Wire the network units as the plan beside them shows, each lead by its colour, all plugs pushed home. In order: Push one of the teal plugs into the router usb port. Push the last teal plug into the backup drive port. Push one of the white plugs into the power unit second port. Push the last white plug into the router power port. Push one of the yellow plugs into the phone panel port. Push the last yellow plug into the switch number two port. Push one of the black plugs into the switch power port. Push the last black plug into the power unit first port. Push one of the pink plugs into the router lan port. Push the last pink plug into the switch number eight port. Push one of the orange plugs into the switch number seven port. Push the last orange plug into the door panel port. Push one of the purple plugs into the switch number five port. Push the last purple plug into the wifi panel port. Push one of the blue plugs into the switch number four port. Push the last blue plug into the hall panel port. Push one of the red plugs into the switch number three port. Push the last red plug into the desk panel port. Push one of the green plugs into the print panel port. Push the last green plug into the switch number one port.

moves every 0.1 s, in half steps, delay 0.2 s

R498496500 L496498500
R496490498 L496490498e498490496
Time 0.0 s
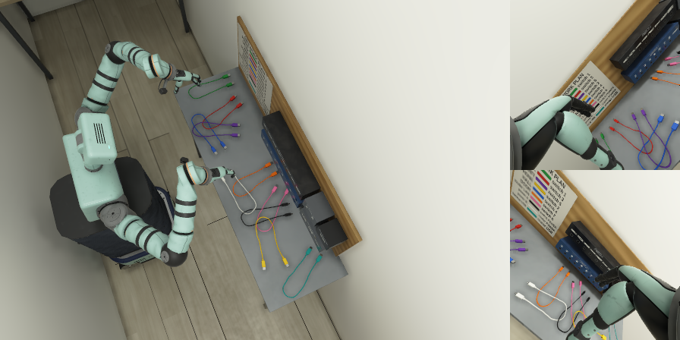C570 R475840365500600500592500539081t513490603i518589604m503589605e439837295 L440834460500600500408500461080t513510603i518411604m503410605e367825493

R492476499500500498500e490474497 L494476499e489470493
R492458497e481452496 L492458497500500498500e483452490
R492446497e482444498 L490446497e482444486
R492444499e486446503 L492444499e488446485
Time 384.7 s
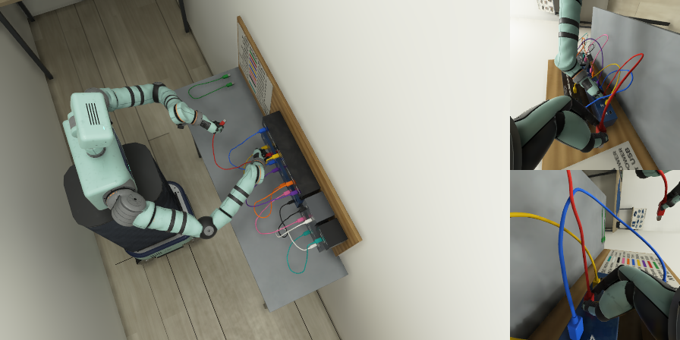C570 R523900414562571532455499589002t516531604i514551605m506538552e461876327 L471872437549571551428500569003t513471604i513449606m506462552e398880481

R513500507
R504500504
R496500500
R496500500
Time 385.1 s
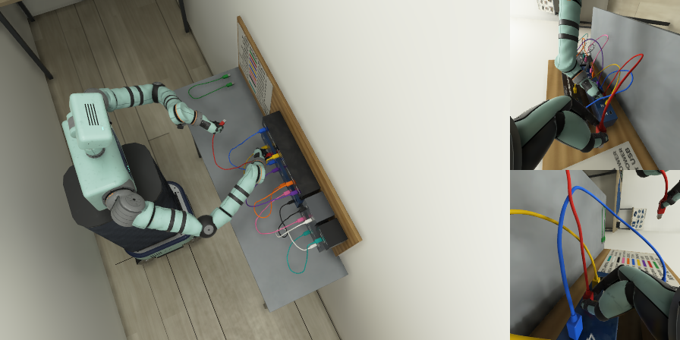C570 R523900414562571532455500589002t517531604i514551605m506538552e461876327 L471872436549571551428500569003t513471604i513449606m506462552e398880481

hold
R498496502500500500500
hold
hold
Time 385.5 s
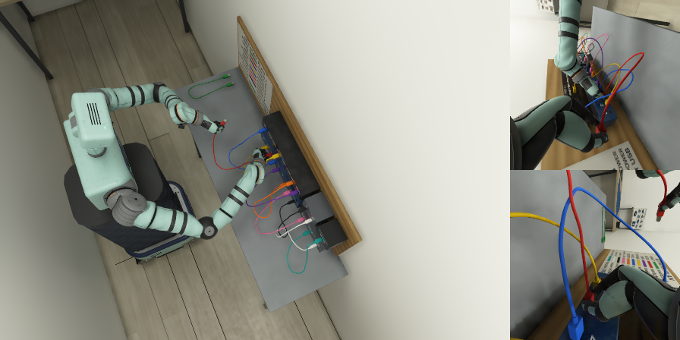C570 R522900414562571532455499589002t516530604i513551605m506538552e461877326 L471872437549571551428500569003t513471604i513449606m506462552e398880481

Rt501523489i504476488
Rt500508497i501491497
R498498502t500499500i500501500
Rt500499500
Rt500499500i500502500
Rt500499500i500502500
Rt499494500i499506500m500500501
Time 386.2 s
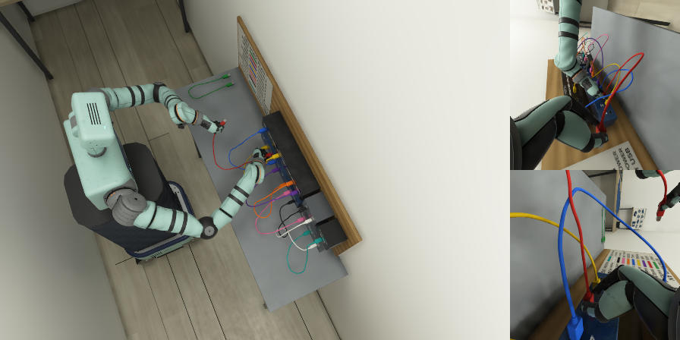C570 R523900415562571532455499589006t516527604i513553605m506538552e461877326 L471872437549571551428500569003t513471604i513449606m506462552e398880481

Rt498493500m500499505
Rt497494500i499503500m500498506
Rt498497500m500498506
Rt498499500i500499500
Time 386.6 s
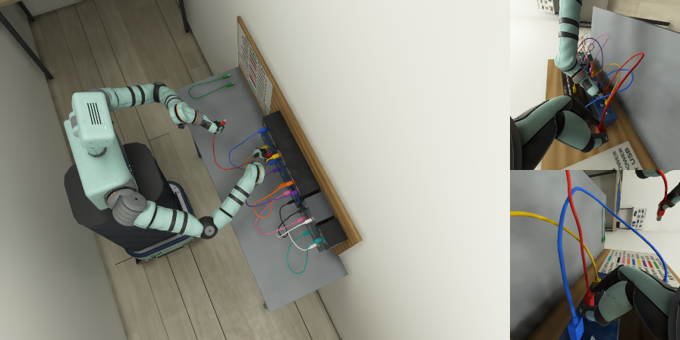C570 R523900415562571532455499589014t514521604i512558605m506537557e461877326 L471872437549571551428500569003t513471604i513449606m506462552e398880481

R498496498m500499503
R496492498m500500502
R489480495m500500502
R479464490t500502500i500496500m500501502
R454452481t500504500i500494500
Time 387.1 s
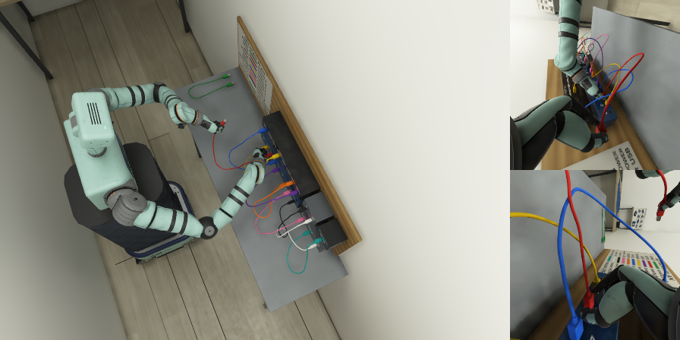C570 R522899414562571532455499589013t513521604i512558605m506535560e461876325 L471873437549571551428500569003t513471604i513449606m506462552e398880481

R432446469t500504500 L498494496
R425440459t500504500i501494500 L506488477500508500500
R431432451t500504500i501494500 L515480454500516498500
R445428439 L523472431500522498500
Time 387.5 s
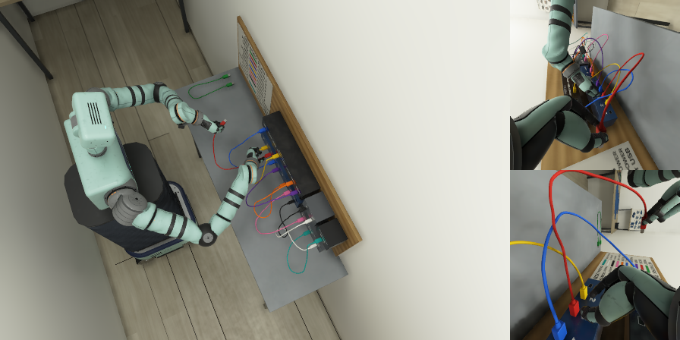C570 R512889409563571532455500590008t513524604i513553606m506536562e460872312 L472872436549571551428500570003t513471604i513449606m506462552e399879480

R462424427500500502500t500504500 L530466417498528498500t501487495i502513495
R478426422500504502500t500504500 L535466414498530496500
R488432421500512500500t500504500 L540472419498530496500t501484494i502516494
R501446430500522500500t500501500i500497499 L555482444498524498500t502482493i503518493e531462473
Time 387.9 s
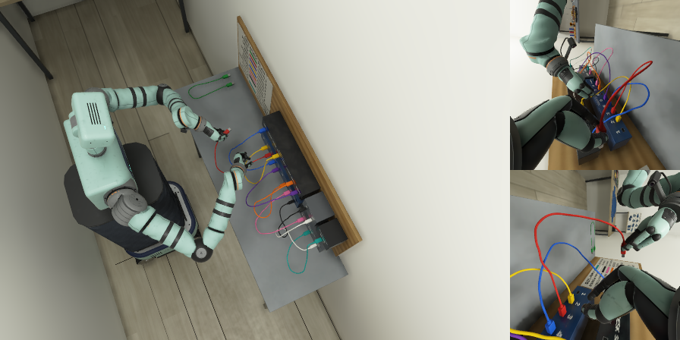C570 R501874395563571531456499590001t513528604i514547606m506536562e456862296 L478866420558571541442501581003t513471604i514449605m506462552e408873472

R510462441500532500500t500507498i501491497m500500499 L570494475498516498500t502479491i503520491e525456487
R517470448498536500500t500501500i500498500m499500500 L575506502t503477490i504523490
R517472452498536500500t501506498i501496498m500500499e486472477 L571514523t503475488i501525487
R514478460500530500500t500499501i500504501m500500501 L561516526t506476489i499525487e508476501
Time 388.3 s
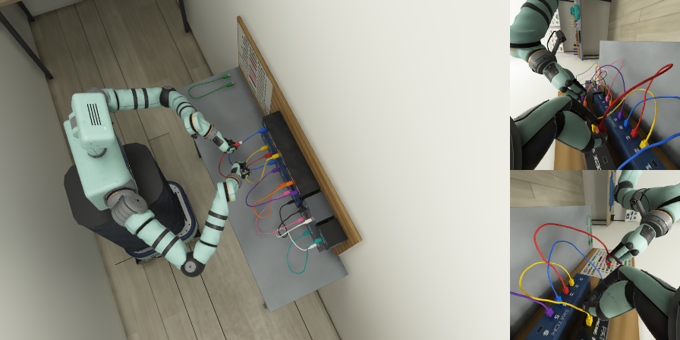C570 R503864379568571519474499597000t513532604i514543604m506536562e451852286 L492864409564571531454502589002t512470603i519450606m506462552e413865467

R509484469500522500500 L553514527t508476489e507470505
R502488482500512500500i499503501 L547512525i504525488
L544512522
L540506520
